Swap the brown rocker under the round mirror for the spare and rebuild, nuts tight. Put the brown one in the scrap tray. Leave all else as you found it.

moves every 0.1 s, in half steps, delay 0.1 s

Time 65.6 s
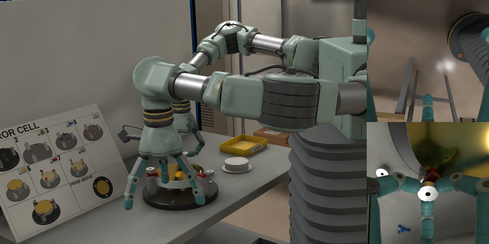C516 R491640644500600500400500501022t500480632i516510632m483508632e536554692 L480609505500600500499500600142t500582647i571459647m429459647e537554462

R502498499500488500500t500496500i504501500m498502500
Ri504501500m497503500
R502498501
Rt500499500i502501500
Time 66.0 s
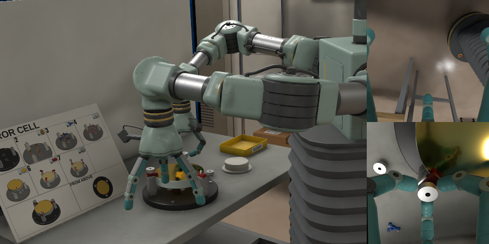C516 R491640644500600500400500496030t500477632i520511632m480511632e536554691 L480609505500600500499500600142t500582647i571459647m429459647e537554462

R502498501500508500500t500499501i501501500m499501500
R502498501500546500500t500499501m499501500
R502496501500592500500
R502496501500628500500t500499500
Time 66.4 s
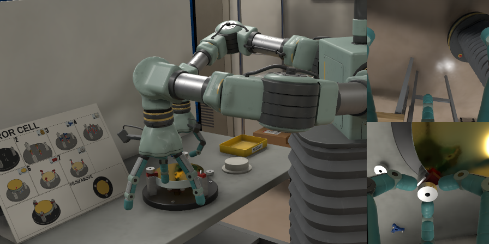C516 R490640644500600500401500516032t500476633i521512632m479512632e536554692 L480609505500600500499500600142t500582647i571459647m429459647e537554462

R502496501500644500500
R502498501500648500500
R504498501500648500500e499512502
R504498501500648500500
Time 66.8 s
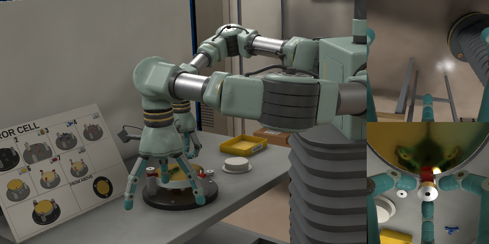C516 R490640644500600500443500582033t500475632i521512632m478512632e537557693 L480609505500600500499500600142t500582647i571459647m429459647e537554462

R502496499500650500500
R502496499500650500500
R502498501500650500500
R502498501500650500500
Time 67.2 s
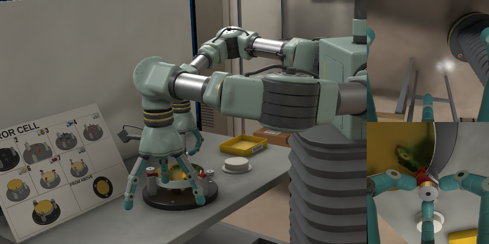C516 R490640644500600500523500597033t500475632i521512632m478512632e537559694 L480609505500600500499500600142t500582647i571459647m429459647e537554462

R502498501500650500500
R502498499500650500500
R502498499500648500500
R502498499500648500500
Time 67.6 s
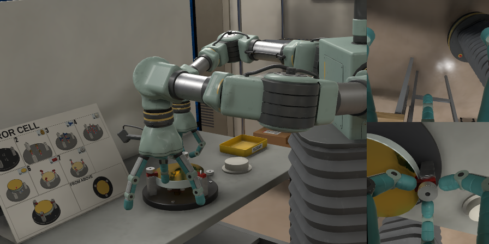C516 R490640644500600500588500548033t500475632i521512632m478512632e538563694 L480609505500600500499500600142t500582647i571459647m429459647e537554462

R502496501500648500500
R502496501500650500500
R504496501500650500500e498522499
R502498499500650500500
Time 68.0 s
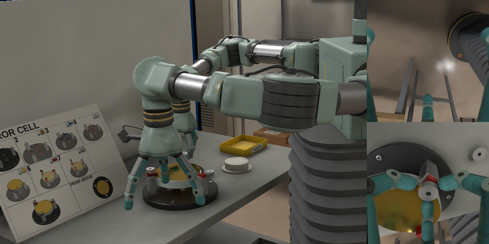C516 R490640644500600500594500467033t500475632i521512632m478512632e538567695 L480609505500600500499500600142t500582647i571459647m429459647e537553462

R502498499500650500500
R502500499500650500500
R502500499500650500500
R502500499500648500500e499526498
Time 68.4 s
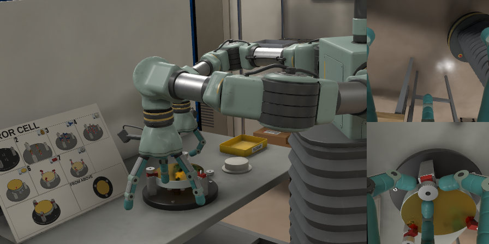C516 R490640644500600500538500408033t500475632i521512632m478512632e539571695 L480609505500600500499500600142t500582647i571459647m429459647e536553462

R502498501500648500500
R502498501500648500500
R502498501498644499500t500505500i497498500m503498500
R502498501500616500500i496498500m504498500
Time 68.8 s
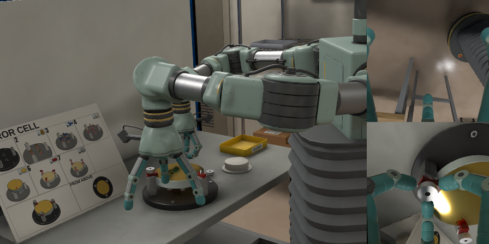C516 R490640644500600500458500409032t500476632i521512632m479512632e539575696 L480609505500600500499500600142t500582647i571459647m429459647e537553462

R504498501500582500500t500505500m504498500
R502498501500546500500t500503500i496498500m504498500
R502496499t500503500i496498500m504498500
Rt500498500i500501500m504498500
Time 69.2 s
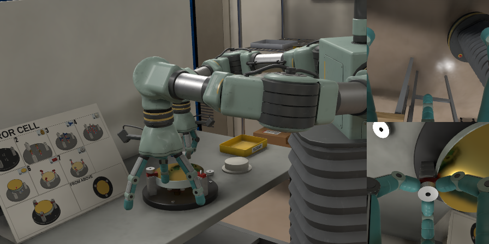C516 R490640644500600500428500431023t500480633i517510633m483510633e539578696 L480609505500600500499500600142t500582647i571459647m429459647e537553462

Rt500500499i498499499m502499499
Rt500503497i494497496m505497496
Ri493496496m506497496
R504498499500474500500t500503499i496498498m503498498
R502496499500430500500t500503499i496497498m504498498e493478496
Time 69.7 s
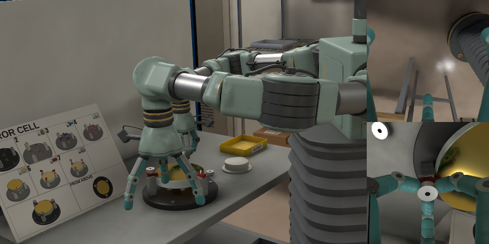C516 R490640644500600500428500431021t500480632i516509632m484509632e539578696 L480609505500600500499500600142t500582647i571459647m429459647e536553462

R502496499500388500500i495497497m505497497
R502496499499364502500
R504496499499354502500t500504498i495496496m506498496
R504496501499352502500i494495496m507498496
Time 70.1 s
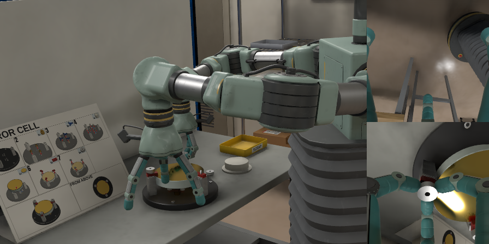C516 R490640644500600500478500402021t500480632i516510632m484508632e539573696 L480609505500600500499500600142t500582647i571459647m429459647e537554462

R504496501500350500500t500505497i493495495m508497495
R502494501500350500500
R502494501502350501500t500505497m508497495
R502494501499350502500
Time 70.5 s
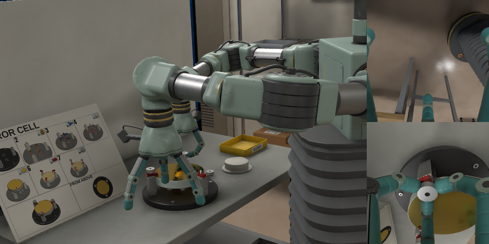C516 R491640644501600500558499419020t500481632i515510632m484508632e538569695 L480609505500600500499500600142t500582647i571459647m429459647e537554462

R502494501499350502500
R502494501499350502500i493494495
R502494501499352502500
R502494501500352500500e491474489
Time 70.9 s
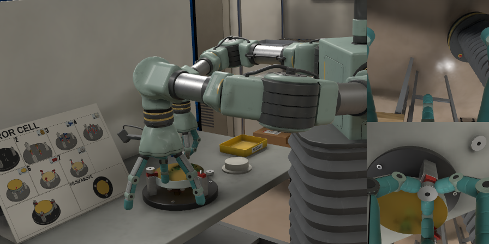C516 R491640644500600500599500489020t500481632i515510632m484508632e538566695 L480609505500600500499500600142t500582647i571459647m429459647e537554462

R500494500500350500500
R500494500500350500500
R500494500499350502500
R502496501499350502500
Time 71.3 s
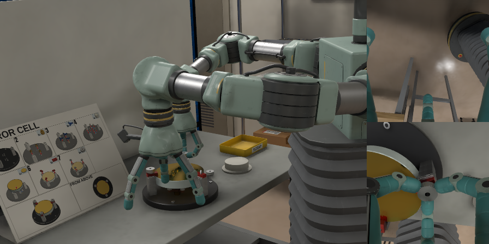C516 R491640644501600500575500566020t500481632i515509632m484508632e537562694 L480609505500600500499500600142t500582647i571459647m429459647e536553462

R502494501499350502500
R502496501499350502500
R502494501500350500500
R502494499500350500500
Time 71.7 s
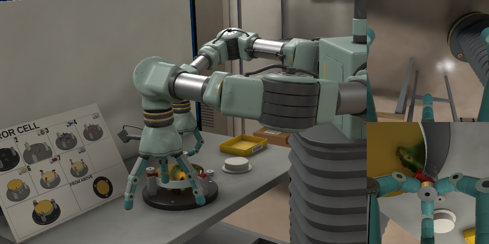C516 R490640644500600499501501600020t500481632i515509632m484508632e537559694 L480609505500600500499500600142t500582647i571459647m429459647e536553462

R502494499500352500500e490476485
R502494499499352502500
R502494499499350502500
R502494499499350502500
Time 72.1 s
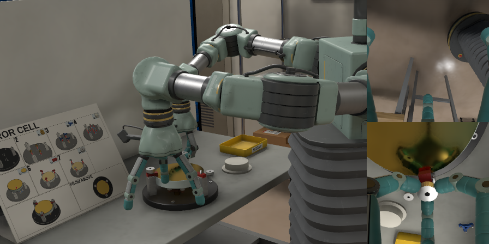C516 R490640644500600499427500568020t500481632i515509632m484508632e537555692 L480609505500600500499500600142t500582647i571459647m429459647e537554462

R502496501502368501500t500503499i497497498m504499498
R502496501502400501500t500499500i499500500m501500500
R502496501500438500500t500498500i501501500m499501500
R502496501500468500500t500497500i502501500m498501500
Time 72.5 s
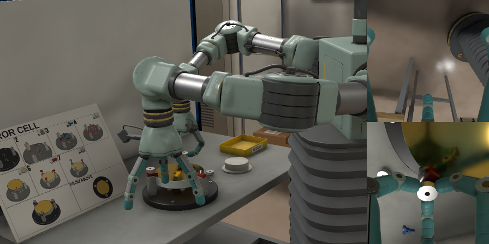C516 R490640644500600500400500505022t500480632i516510632m484509632e536553691 L480609505500600500499500600142t500582647i571459647m429459647e537553462

Rt500497499i503501499m496502499
Rt500497500i504501500
Ri503502500m497502500
Ri503501501m498502501
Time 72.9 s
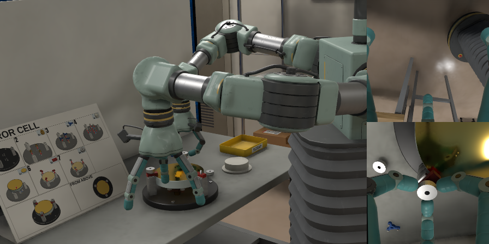C516 R490640644500600500400500496029t500476632i519511632m480510631e536553691 L480609505500600500499500600142t500582647i571459647m429459647e537553462

R502498499500508500500
R502498499500546500500t500499500
R502498499500588500500
R502498499500622500500
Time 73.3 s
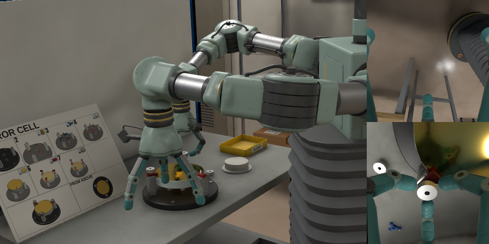C516 R490640644500600500400500508032t500475632i521512633m479512632e536554691 L480609505500600500499500600142t500582647i571459647m429459647e537553462

R504498501500638500500
R504498501500642500500
R504498501500644500500
R504498499500644500500
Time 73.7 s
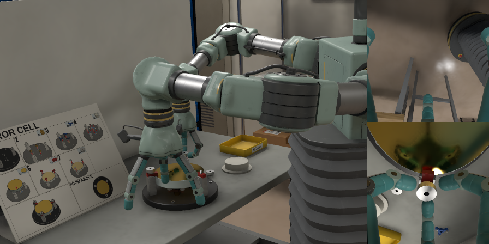C516 R490640644500600500433500574033t500475632i521512633m479512632e537557693 L480609505500600500499500600142t500582647i571459647m429459647e537553462

R502496499500644500500e499514502
R504498499500644500500
R502498501500644500500
R504498501500644500500
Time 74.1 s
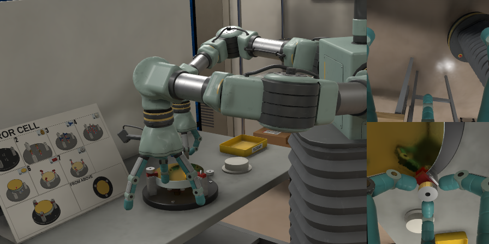C516 R490640644500600500507500600033t500475632i521512633m479512632e537559693 L480609505500600500499500600142t500582647i571459647m429459647e537554462

R502498501500644500500
R502498501500644500500
R502498499500644500500
R504498499500644500500
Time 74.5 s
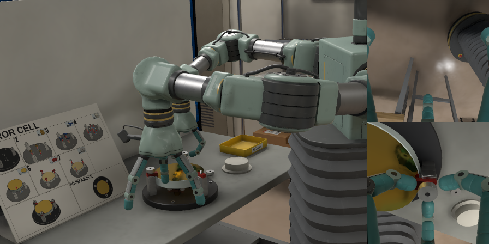C516 R490640644500600500577500564033t500475632i521512633m479512632e538563694 L480609505500600500499500600142t500582647i571459647m429459647e537554462

R504496499500644500500
R502496499500644500500e498518499
R502496499500644500500
R502498501500644500500
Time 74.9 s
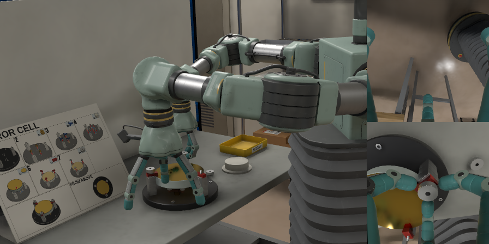C516 R491640644500600500599500489033t500475632i521512633m479512632e538566695 L480609505500600500499500600142t500582647i571459647m429459647e536553462

R502500501500644500500
R502498501500644500500
R502498501500644500500
R502496501500644500500
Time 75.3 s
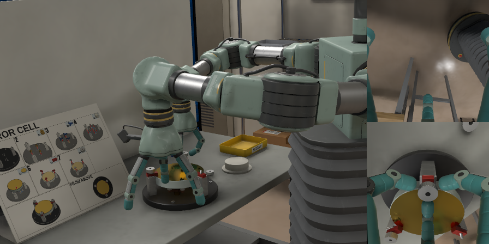C516 R490640644500600500561500421033t500475632i521512633m479512632e539570696 L480609505500600500499500600142t500582647i571459647m429459647e536553462

R502498501500638500500t500505501i496498500m503498500e499522498
R502498501500612500500m504498500
R502496499500580500500t500505500i495498500m504498500
R502498499500544500500t500504500i495497500m504498500
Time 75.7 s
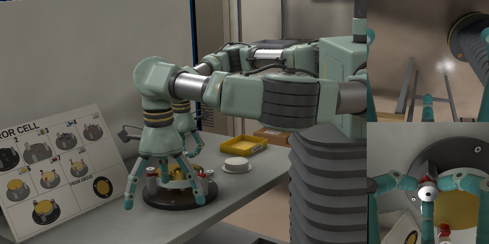C516 R490640644500600500493500400026t500479633i518511633m482510632e539573696 L480609505500600500499500600142t500582647i571459647m429459647e536553462

Rt500503500i498499500m504498500
Rt500499500m501500500
R502498501500502500500t500501498i495498497m503498497
Rt500504496i492496494m506496495
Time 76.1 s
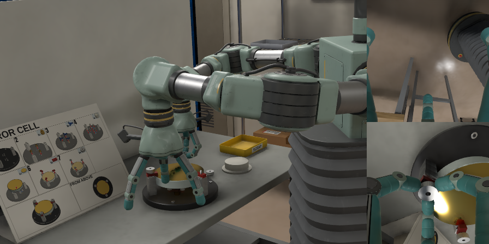C516 R490640644500600500480500402023t500480633i517509633m483510633e539573696 L480609505500600500499500600142t500582647i571459647m429459647e536553462

Rt500504497i492497495m506496496
R502496501500476500500i493497496
R502496501500432500500
R502496501500390500500m505497497
